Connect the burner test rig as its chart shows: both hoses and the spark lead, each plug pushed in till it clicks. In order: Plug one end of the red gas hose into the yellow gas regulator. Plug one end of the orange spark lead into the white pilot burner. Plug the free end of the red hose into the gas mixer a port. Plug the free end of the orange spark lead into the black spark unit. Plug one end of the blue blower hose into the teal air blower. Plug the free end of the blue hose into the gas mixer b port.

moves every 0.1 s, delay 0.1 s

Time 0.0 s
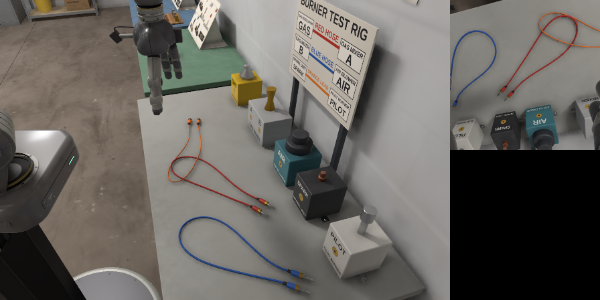C539 R457599438499600498500502600152t500408676i530590678m500590678r470590678e379499387

hold
B503500504
B512500515
B524501530
B535501545
R502501502 B543502555
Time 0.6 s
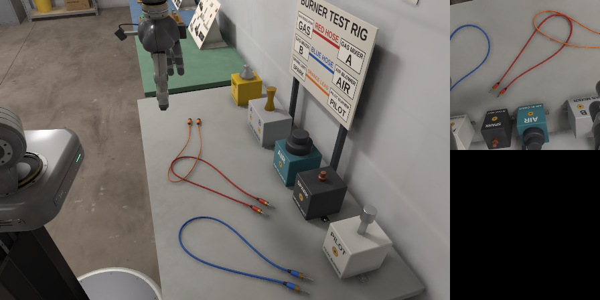C539 R462599447500600499492501600152t500408676i530590678m500590678r470590678e388499390

B550503563
R499500501 B554503568
B555503569
B553503567
B549503562
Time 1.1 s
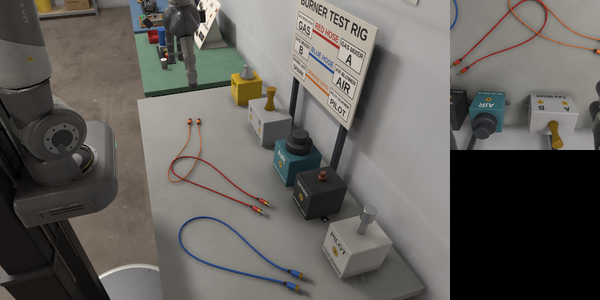C539 R471599475500600498466502594152t500408676i530590678m500590678r470590678e415499401

B542502554
B533502542
B523501528
R499499498 B512501512
hold
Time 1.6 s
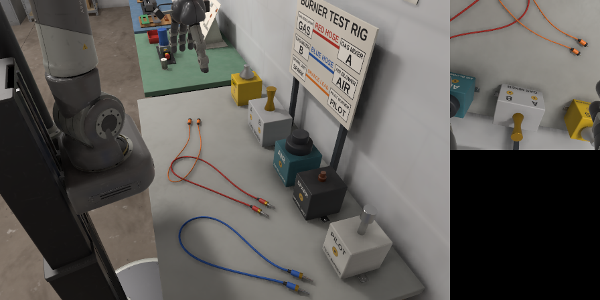C539 R473599491500600498453502588152t500408676i530590678m500590678r470590678e428499410

R500499498
hold
hold
hold
hold
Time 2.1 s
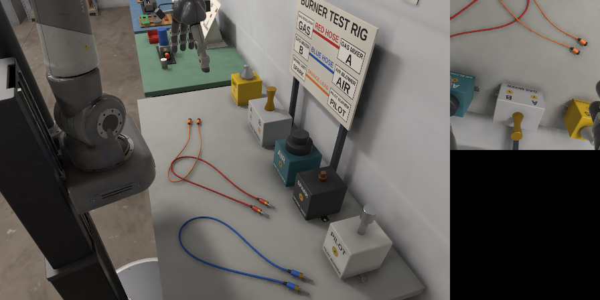C539 R474599491500600498454502589152t500408676i530590678m500590678r470590678e428499410

B500500500
Ri500504499r500504499
Ri500514494r500514494
Ri500522488r500522488
Ri500520488r500520488
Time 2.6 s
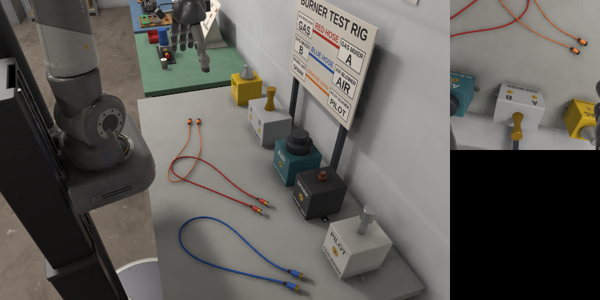C539 R473599491500600498454502589152t500408676i530603673m500590678r470603673e428499410

Ri500516489r500516489
Ri500514489r500514489
Ri500511491r500511491
Ri500507494r500507494
Rt500502500m500499500
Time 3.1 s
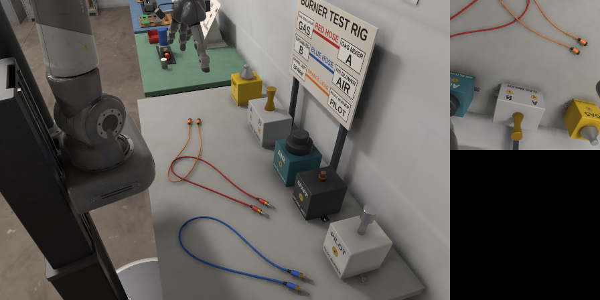C539 R473599491500600498454502589152t500407676i530624658m500590678r470624657e428499410

R505507493500503500500t500510500m500490500
R511518483500508500500t500512500m500488500
R517526474500512500500t500511499m500489499
R520532468500515500500t500509499m500490499
R520535466500516500500t500507500m500489500
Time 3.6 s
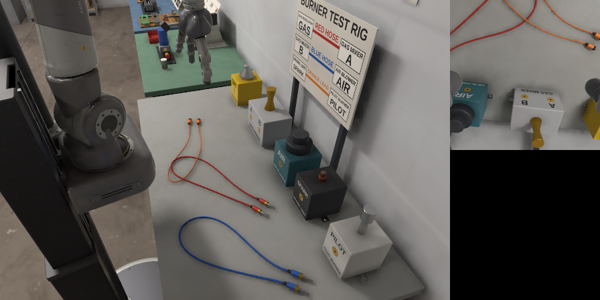C539 R480610480500600498470502595130t500421676i530625657m500575678r470625657e428499408

R519537466500516500500t500506500m500488500
R520536465500516499500t500507500m500488500
R520535465500516499500t500507500m500488500
R520533466500516500500t500508500m500488500
R520533465500515499500t500508499m500488500
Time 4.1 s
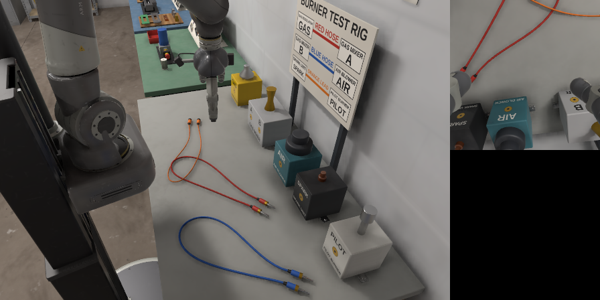C539 R491630461499600498501502600103t500431676i530625657m500557678r470625657e433499411

R520534465500515499500t500509499m500488497
R519533466500516499500t500509500m500488492
R519534466500516499500t500509500m500487486
R519535465500516499500t500510500m500488485
R520534466500516499500t500510500m500489490
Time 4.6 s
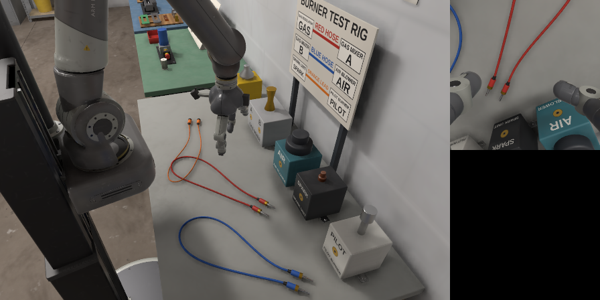C539 R501650442499600499532502595069t500443676i530625657m500536664r470625657e446502417

R521533467500516500500t500510497m500490496
R520535468500515499500t500512490m500494499
R518539469500513499500t500512486m500495500
R514543474501510499500t500512485m500495500
R512545480502508498500t500511490m500495500
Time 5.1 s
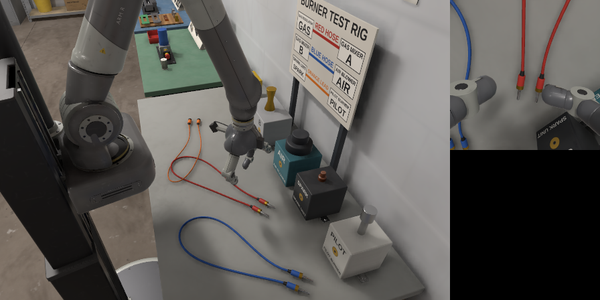C539 R511671425498600500556501583040t500462663i530625657m500525660r470625657e469512421

R509540486502506498500t500508495
R506531490501504498500t500506499
R503518495t500505501
Rt500507501
Rt500504499i500498502m500496498r500498502
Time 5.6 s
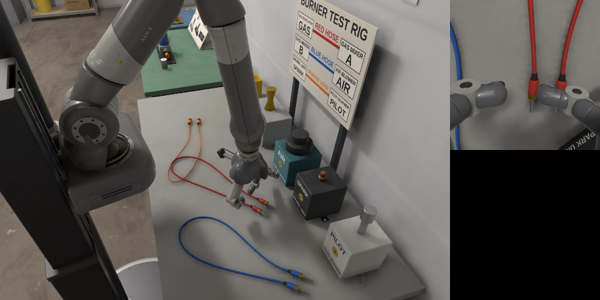C539 R514685420500600501561499579026t500472658i530625657m500522660r470625657e484521417

Rt500501500i500500501m500499500r500500501
R500500500t500501499m500497499
R503507502502500499500t500500501m500502501
R508516504504500497500t500502500
R511522504504500497500i500501499r500501499
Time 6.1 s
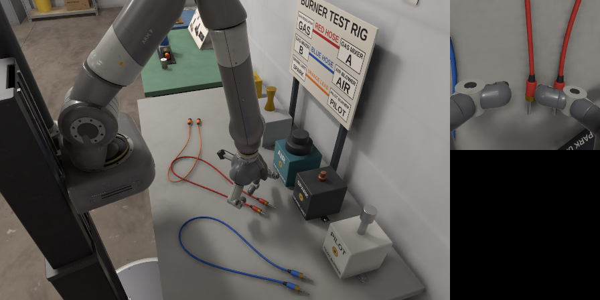C539 R515689421502600504561495579023t500474658i530623658m500521660r470623658e488523413

R510525504503500497500
R506523503502500498500
R502517501502500499500i500502498r500502498
R500510500
hold
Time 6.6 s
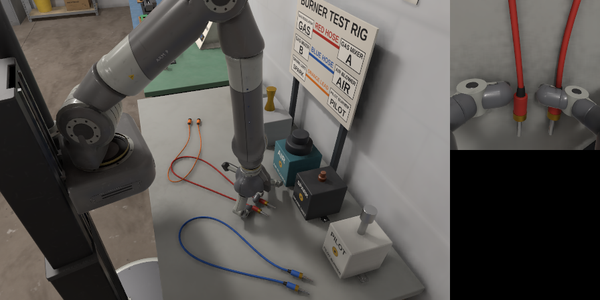C539 R518699422505600507561491579022t500476658i530623659m500522660r470623659e497532407

hold
hold
hold
Rr500503497
Rt500501501i500502498m500498500r500502498
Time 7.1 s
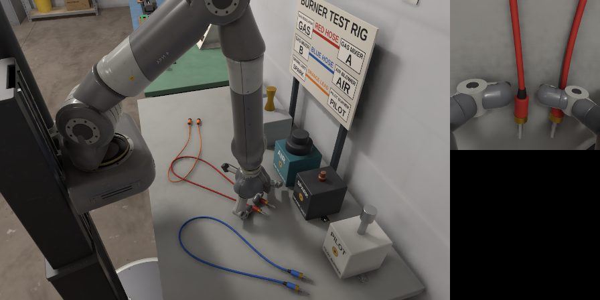C539 R518699422505600508561491579022t500476657i530623659m500522660r470623659e497532406

Rt500505501m500495500
R501500499
Rt500504500m500495500
Rt500504500m500495500
Rm500495500
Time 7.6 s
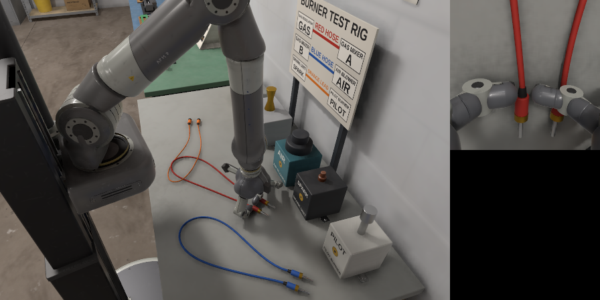C539 R518699422505600508561491579011t500481658i530622660m500515660r470622660e497532406

Rt500504500m500495500
Rt500504500m500495500
Rt500500499m500499500
Rt500501498i500502498m500496497r500502498
Rt500503497i500498502m500493495r500498502
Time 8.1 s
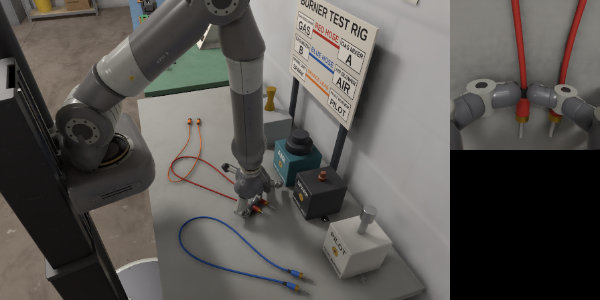C539 R518699422505600508561491579005t500483658i530622660m500512660r470622660e497532406

Rt500505497i500494505m500491495r500494505
Rt500505498i500492507r500492507
Rt500503499i500491506m500496499r500491506
Ri500495504m500497499r500495504
Ri500496503r500496503
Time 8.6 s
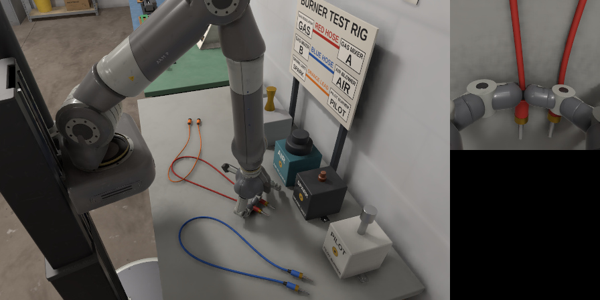C539 R518699422505600508561491579001t500485657i530611668m500509659r470611668e497532406

R500494500i500497502r500497502
R500485500i500503498r500503498
R498473501t500503499i500505496m500495498r500505496
R496463502i500504497r500504497
R491461511500498500500t500504498i500503498m500494497r500503498
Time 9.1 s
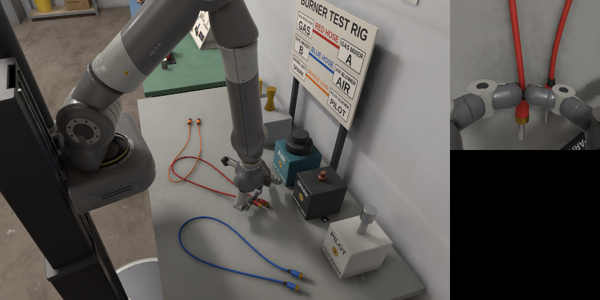C539 R518688422505600508561490579001t500485657i530611668m500509660r470611668e488523408

R486466525500496500500t500505498m500493496
R485479538499494500500m500492496
R486492547499492500500t500506497m500491495r500504497
R486499552500491500500m500490495e488501537
R487501553500491500500t500507497m500489494r500501499
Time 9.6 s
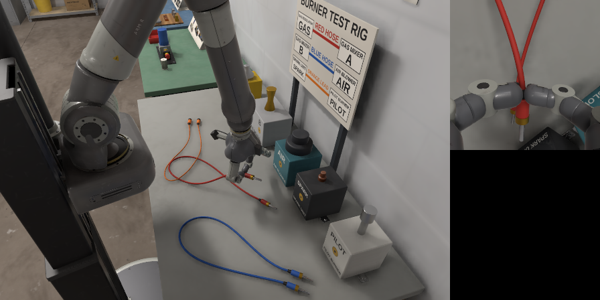C539 R510678443505600508551490586000t500485657i530614666m500509660r470616665e474515424

R488500552500491500500t500507496i500499500r500498501
R489500552501492500500t500508496i500498501m500488493r500497502
R489500551501492500500i500497502m500487492r500494504
R487500550501491500500t500509495m500486492r500492505
R485500551501491499500i500501499r500492505
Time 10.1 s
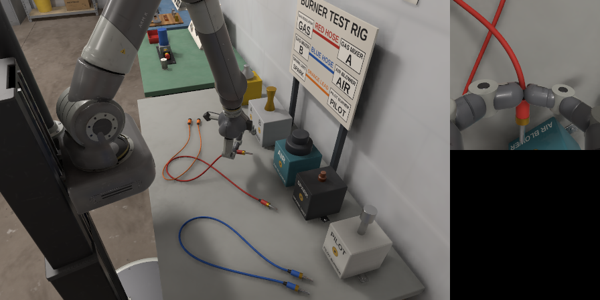C539 R504678472504600509536490593000t500486658i530607671m500509660r470610669e468518442

R485501552500492499500i500501499r500492504
R484500552500492500500r500493504
R483500551501492500500t500509495m500485491r500493503
R483499550501492499500i500504497r500494503
R483499549501491499500r500495502
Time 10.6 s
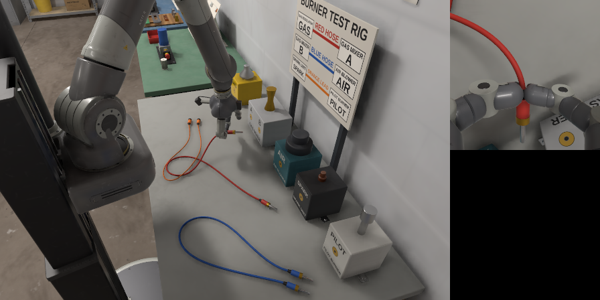C539 R496678501503599510520490597000t500486658i530603673m500509660r470598675e459523457

R483499551501491500500r500496502
R484500550501492500500e486514522
R485499550501492500500e485515522
R484499550501492500500
R485499550501491499500
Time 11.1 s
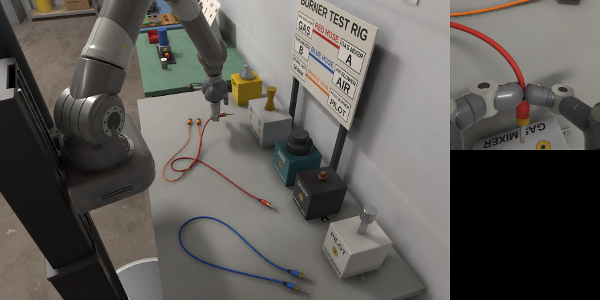C539 R487678530502599511504489599000t500486658i530602674m500509660r470594676e452531470

R486499551501491499500
R486499551501492500500
R485501550501492500500
R485501549502492499500t500510495
R485500549502492499500t500511494m500483489
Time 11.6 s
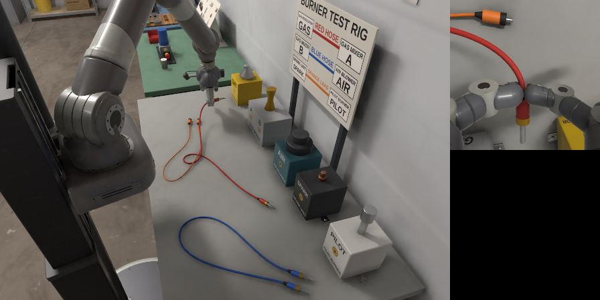C539 R480678558501599511488489599000t500486658i530602674m500509660r470594677e448544481

R488502550501491500500t500510495m500485491
R494507550501490500500
R508515540501491500500t500511493m500481488
R523521526501492500500t500513491m500478485
R528521515502494500500t500515490m500476483
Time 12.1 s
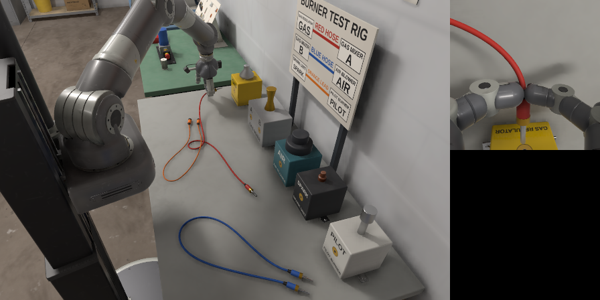C539 R481684581499599511471489595000t500486658i530602674m500509661r470594677e451568491

R524518509502496500500t500517489m500473480
R515510504t500519487m500471477
R506504501501499500500t500517489m500473480r500499500
Rt500514491i500505497m500477484
Rt500511493i500504498m500481488r500497501
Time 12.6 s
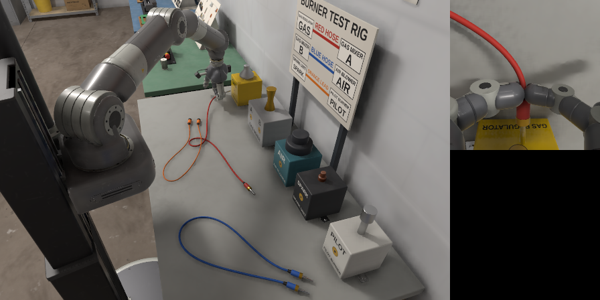C539 R488689583498599512467488593000t500487658i530602674m500509661r470593677e456577492

Rt500509495i500504497m500484491r500498501
R502499500i500504498r500500501
R504499500500501500500i500502499r500501499
R506499500i500498501m500484490r500502499
R506499501t500510494i500498501
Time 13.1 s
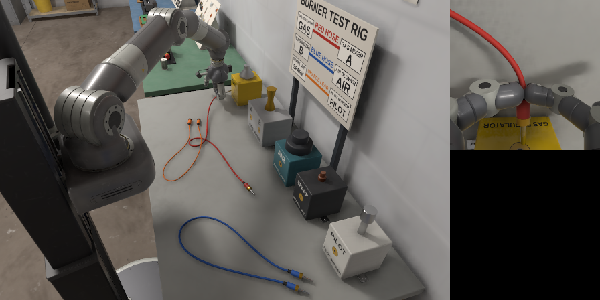C539 R490689583498599512467488594000t500487658i530606671m500509661r470593677e457577492

R506499501i500499500
R506500500i500499501
R506499501i500497501
R506499502
R506500502i500501499
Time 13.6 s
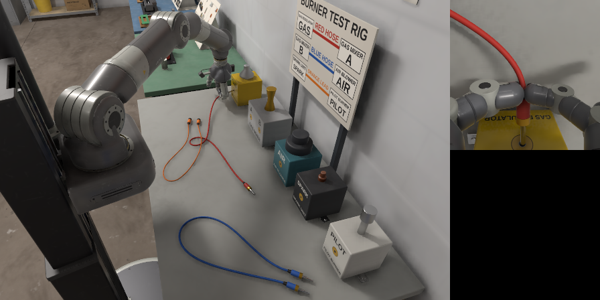C539 R493689584498599512468488594000t500487658i530601674m500509661r470594677e458580492

R504499501i500497501
R502496501
R501493502
R502493502t500511493i500496502m500482488
R502493502t500513492i500496502m500479486r500501500
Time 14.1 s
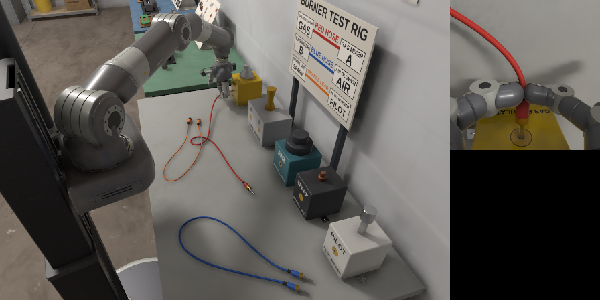C539 R494687585498599512468488594000t500486659i530598675m500509661r470594677e459581492

R501493502t500515490m500476483
R502495502t500517488m500473480
R504497502t500519486m500471477
R506499501t500520486m500469476
R507500501
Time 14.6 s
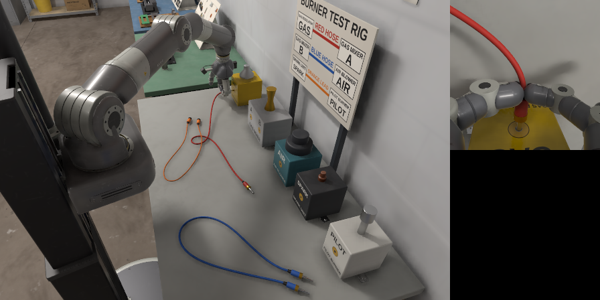C539 R495686586498599512468488594000t500486659i530595676m500509661r470595676e460582492

R507500502
R507499502
R508499502
R510499502
R512499502
